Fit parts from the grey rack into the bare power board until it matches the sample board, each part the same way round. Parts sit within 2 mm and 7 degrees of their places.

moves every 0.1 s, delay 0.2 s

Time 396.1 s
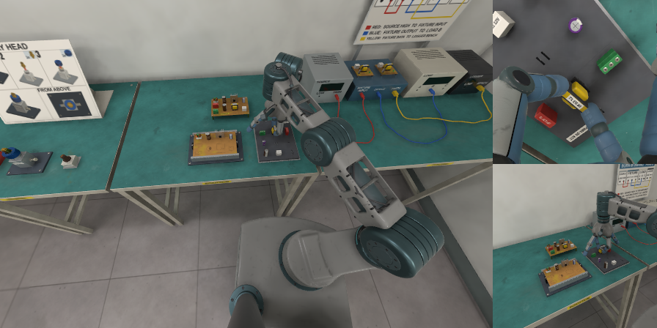C560 R530649380500600499491501600026t500478657i607500651m500523658r387500647e550593319

R498481499500503500500
R496478499500505499500
R492480498500508499500
R489485496500512500500
R485491494500516500500
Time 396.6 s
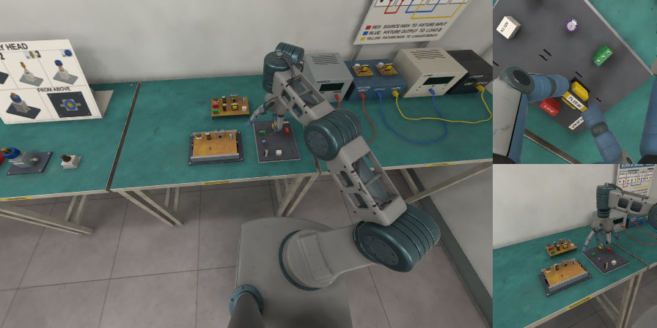C560 R529640379500600500498500600026t500478657i607500651m500523658r387500647e549583320

R481496493500518500500
R478500493500519500500e488500498
R477501492500519500500
R475500490500519500500e488500496
R472501490500519500500
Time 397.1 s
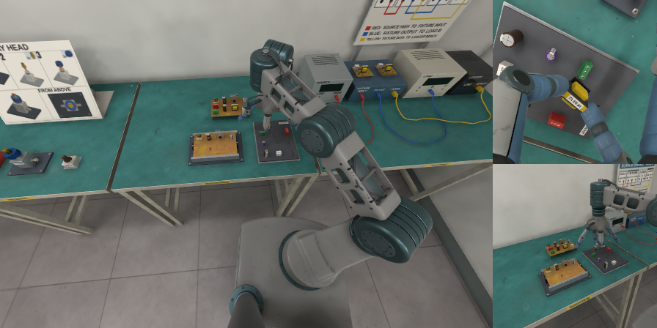C560 R519640376500600500530500595026t500478657i607500651m500523658r387500647e543583319

R471499489500519500500
R470499489501519500500e486499496
R469500489500519500500
R470500488500519500500e486500496
R469499489500519500500
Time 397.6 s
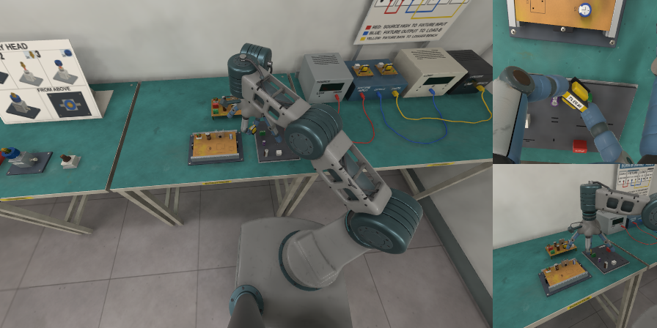C560 R503636370501600500562500579026t500478657i607500651m500523658r387500647e536580318

R470500488500519500500e484501497
R470501490500519500500
R472499490501519500500e485501498
R473501490501519500500
R475499491500519501500e487500499
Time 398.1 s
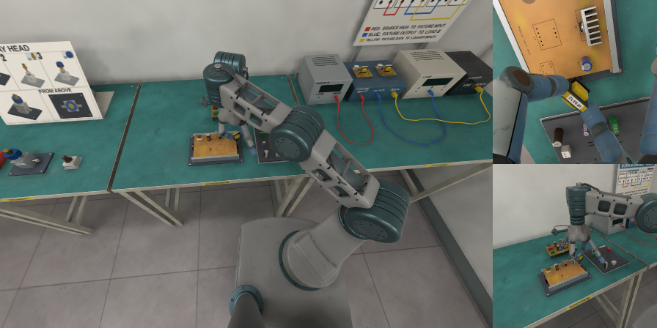C560 R487638364501600500585499552026t500478657i607500651m500523658r387500647e527582317

R478498492500519501500
R481500493500518500500
R483502494501516500500e489502500
R486503495501514500500
R492504497500510500500e496504499
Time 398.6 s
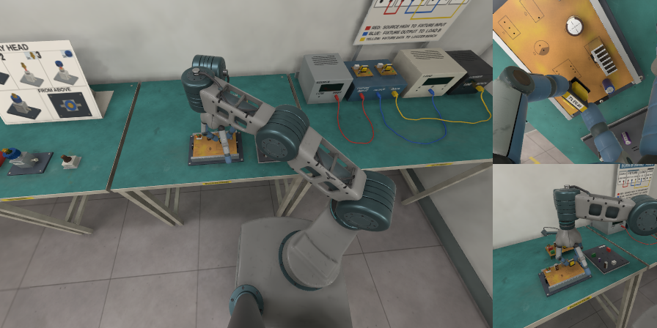C560 R476637360501600500598499521026t500478657i607500651m500523658r387500647e520581317

R495505498500507500500
R498508499
R499509500
R500508501
R500507500
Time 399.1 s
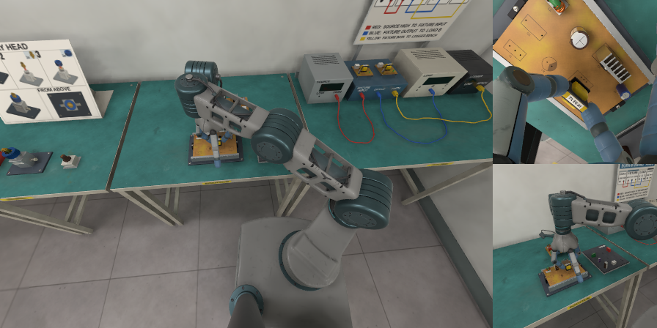C560 R473641359501600500599499510026t500478657i607500651m500523658r387500647e518584317

R500505499
hold
R500501500
hold
hold
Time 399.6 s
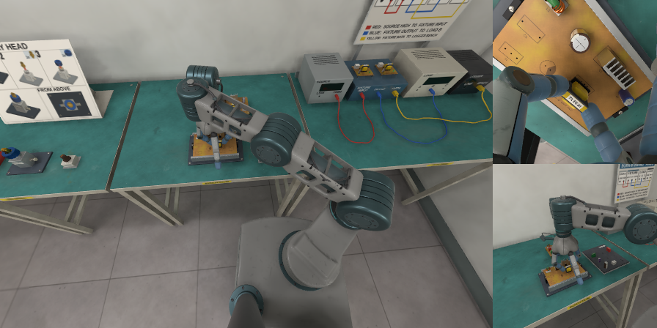C560 R473643359501600500599499510026t500478657i607500651m500523658r387500647e518587316

hold
R500499500
R500498500
R501498500
R501498500
R502498501500501500500
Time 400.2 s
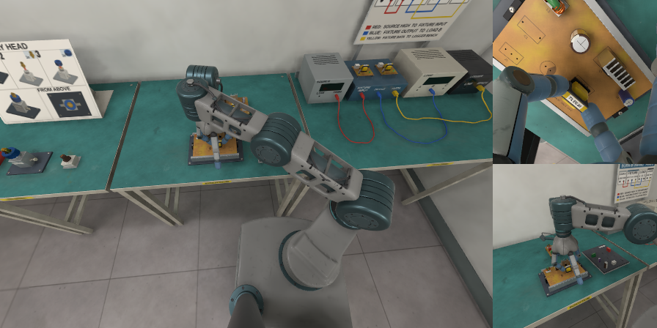C560 R473643359501600500599499510026t500478657i607500651m500523658r387500647e518586316

R502499501
R502500501
hold
R501500500
hold
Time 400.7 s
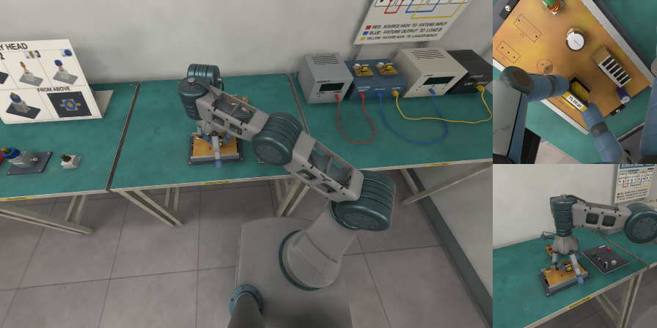C560 R474643359501600500600499509026t500478657i607500651m500523658r387500647e518586317

hold
R500500500
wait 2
R501500500500500501500
R501501500
R502502500
R501502499
R501502499
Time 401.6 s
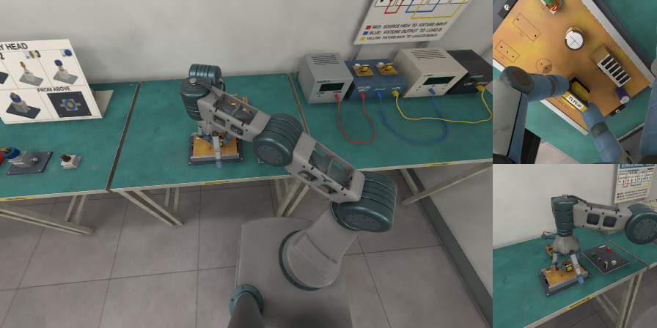C560 R475643359500600500600500509026t500478657i607500651m500523658r387500647e519587316

R500502499
hold
hold
hold
hold
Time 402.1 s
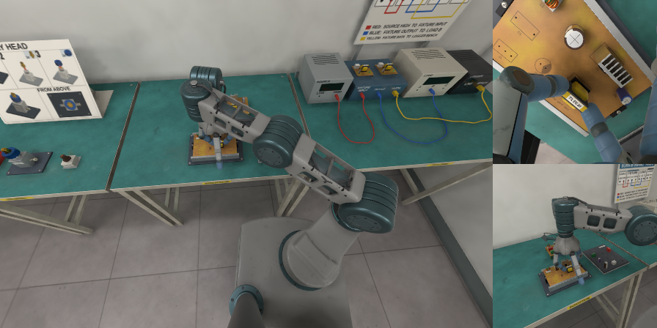C560 R475644359500600500600500509026t500478657i607500651m500523658r387500647e519588316

R500500500
R500500500501499499500
Rt500504499m500491496r499500499
R500501500500500500500
hold
R501501500
hold
R500501500
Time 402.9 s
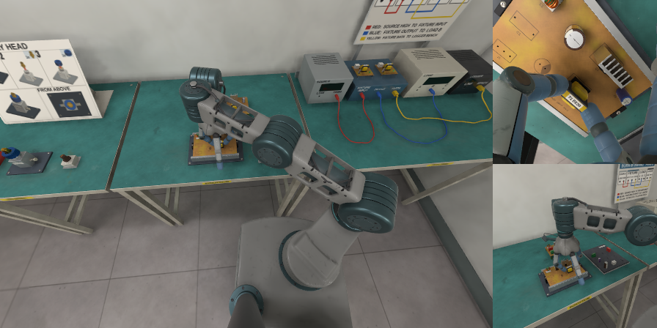C560 R475645359501600501600499510026t500477658i607500651m500522657r386500647e519588316

R500501500
R500501500
R500501500
hold
R500501500
